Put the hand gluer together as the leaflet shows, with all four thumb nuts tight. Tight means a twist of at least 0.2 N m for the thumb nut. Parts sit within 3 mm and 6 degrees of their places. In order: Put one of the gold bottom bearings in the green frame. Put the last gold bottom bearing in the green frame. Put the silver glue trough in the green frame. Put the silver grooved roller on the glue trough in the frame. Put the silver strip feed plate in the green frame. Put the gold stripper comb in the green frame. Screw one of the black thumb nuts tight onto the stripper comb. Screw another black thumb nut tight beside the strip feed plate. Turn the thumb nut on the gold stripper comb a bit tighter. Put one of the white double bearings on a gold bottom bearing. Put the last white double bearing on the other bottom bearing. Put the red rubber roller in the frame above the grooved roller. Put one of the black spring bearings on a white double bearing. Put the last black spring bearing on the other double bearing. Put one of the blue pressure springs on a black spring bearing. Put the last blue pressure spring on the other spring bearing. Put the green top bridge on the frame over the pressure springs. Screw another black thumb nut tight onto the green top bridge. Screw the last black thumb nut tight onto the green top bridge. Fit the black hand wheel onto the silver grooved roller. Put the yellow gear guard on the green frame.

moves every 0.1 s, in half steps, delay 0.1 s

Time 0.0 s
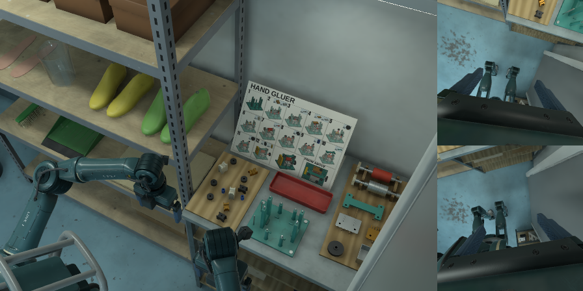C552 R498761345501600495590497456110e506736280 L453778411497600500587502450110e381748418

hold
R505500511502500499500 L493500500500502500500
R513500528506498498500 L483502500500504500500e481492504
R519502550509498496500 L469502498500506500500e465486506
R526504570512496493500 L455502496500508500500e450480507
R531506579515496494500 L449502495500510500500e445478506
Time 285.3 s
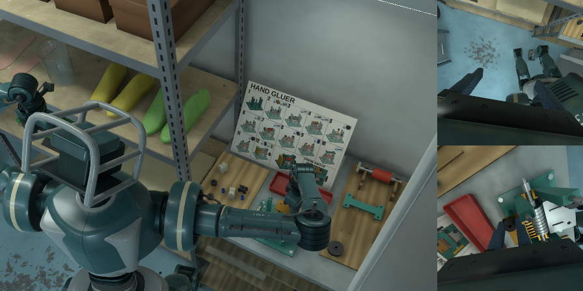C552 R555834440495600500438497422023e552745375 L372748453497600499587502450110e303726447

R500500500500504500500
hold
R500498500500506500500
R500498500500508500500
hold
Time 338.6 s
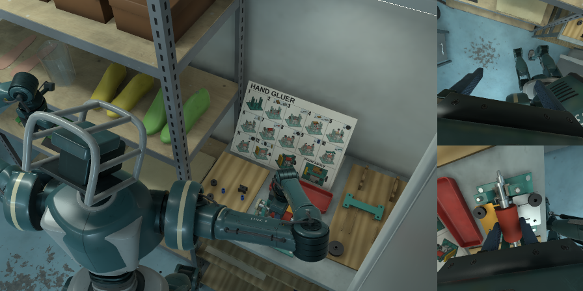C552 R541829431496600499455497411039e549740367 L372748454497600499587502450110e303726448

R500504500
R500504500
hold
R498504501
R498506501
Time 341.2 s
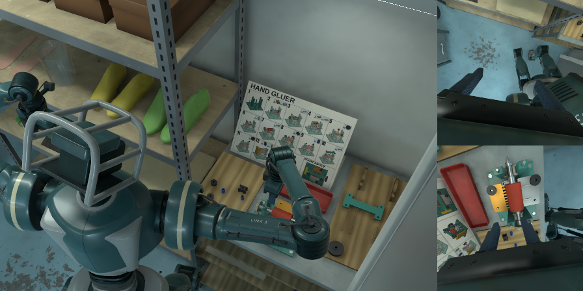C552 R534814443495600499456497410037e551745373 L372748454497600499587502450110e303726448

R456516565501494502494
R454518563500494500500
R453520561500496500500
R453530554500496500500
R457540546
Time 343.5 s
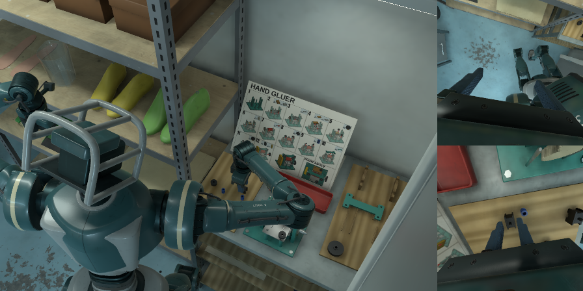C552 R511846469495600499460497408029e549776407 L372748454497600499587502450110e303726448

R502514499
R502504499500500500500
hold
hold
hold
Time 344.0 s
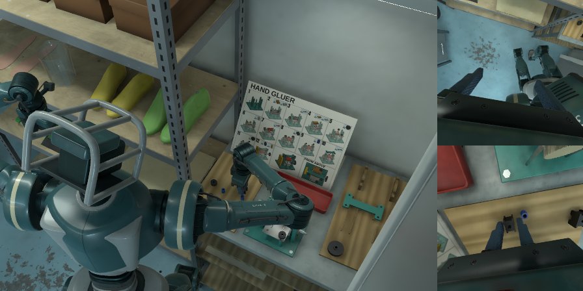C552 R511848469495600498459497409029e549777407 L372748454497600499587502450110e303726448

R501500502500500500495
hold
R500500500500500500495
R500500500500500500495
R500500500500500500495
hold
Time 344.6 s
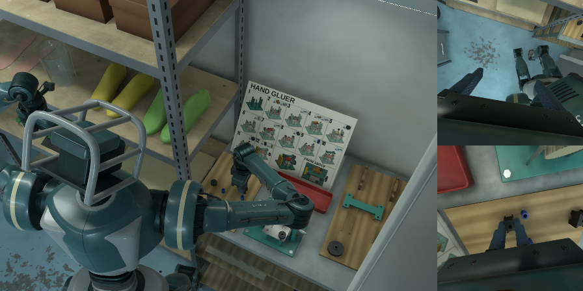C552 R512848469495600498459496409019e549777407 L372748454497600499587502450110e303726448

R500500500500500500495
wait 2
R498484501
R500468500500498500500
R505452494500490500500
R512444489500482500500
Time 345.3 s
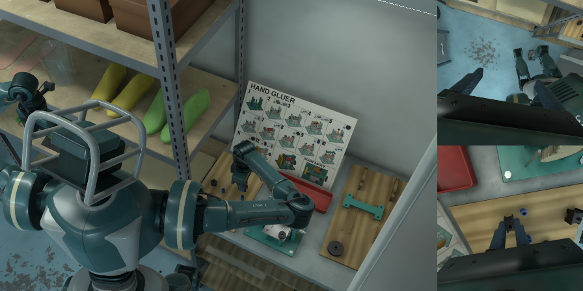C552 R512842469495600498462497407019e550774406 L372748454497600499587502450110e303726448

R518440487500472500500
R518442484500466500500
R519444481501464502500
R520448480500462500500
R525454477500462500500
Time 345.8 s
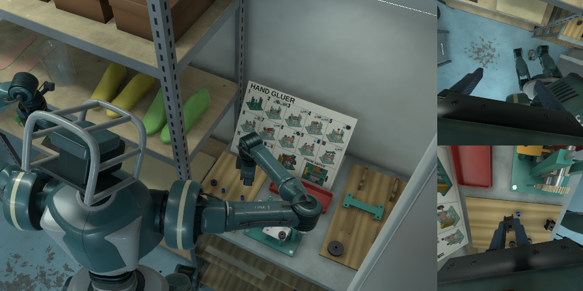C552 R518826464496600498493498400019e553766399 L372748454497600499587502450110e303726448

R530462473500464500500
R535468470500464500500
R538472467500464500500
R537474466500464500500
R537476463500462500500
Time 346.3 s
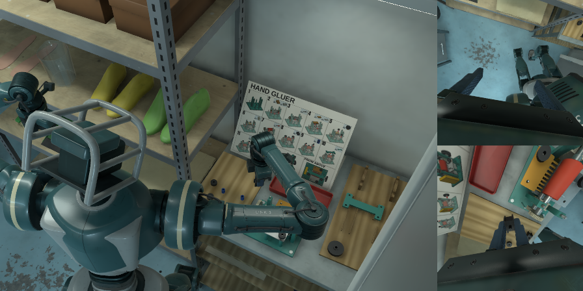C552 R528817455497600497527498404019e554756387 L372748454497600499587502450110e303726448

R537476463498462501500
R537476463500464500500
R540478463499464498500e490472453
R539480462499464498500
R542484452500462500500
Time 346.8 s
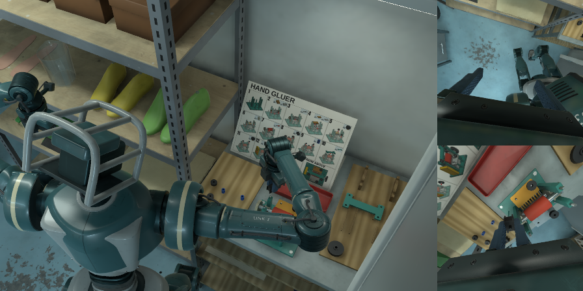C552 R540811444498600496559497419019e551746374 L372749454497600499587502450110e303727448

R544490445500462500500
R546496441500462500500e477466445
R546500441500464500500
R548502440500464500500
R547504443499466498500
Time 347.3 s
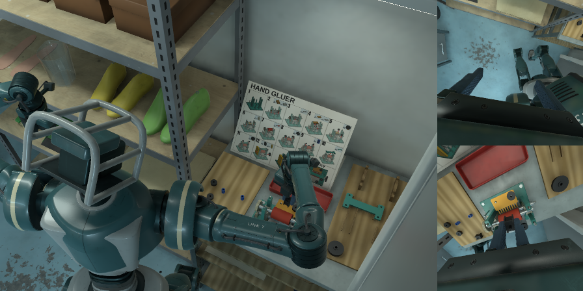C552 R554810429499600496583498444019e545737359 L372748454497600499587502450110e303726448

R541506458499476498500
R532512472500486500500
R518516487500494500500
R505516496
R497514500
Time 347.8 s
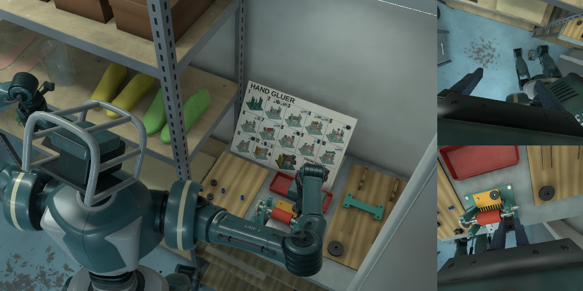C552 R561813422500600496589498455019e543735356 L372748454497600499587502450110e303726448

R497512500
R500508500
hold
hold
hold
R497502500500498500500
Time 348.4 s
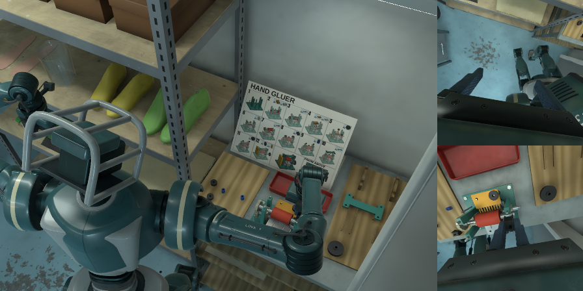C552 R561815422500600496589498455019e543735357 L372748454497600499587502450110e303726448

R497506500
R497506500
R497502500
R499502498
R500506500
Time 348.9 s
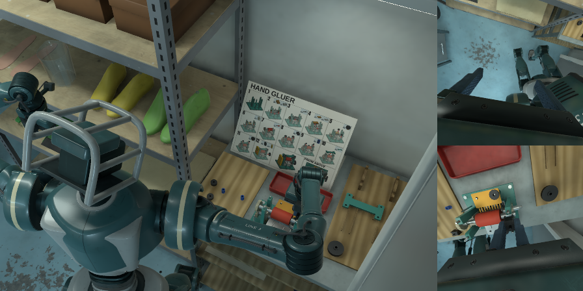C552 R560816422500600496590498456019e543735357 L372748454497600499587502450110e303726448

R500508500
R500510500
R500510500
R500512500
R499512498
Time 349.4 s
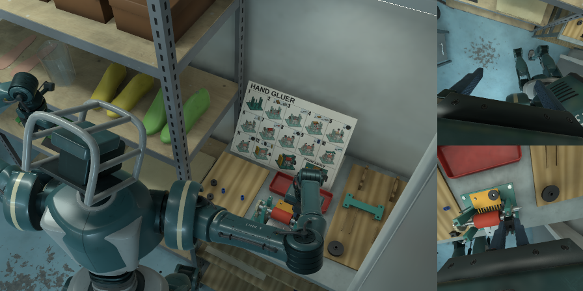C552 R560819422501600496590498456019e543735357 L372748454497600499587502450110e303726448

R499512498499500498500
R499512498
R499512498500500500500
R499512498
R499512498
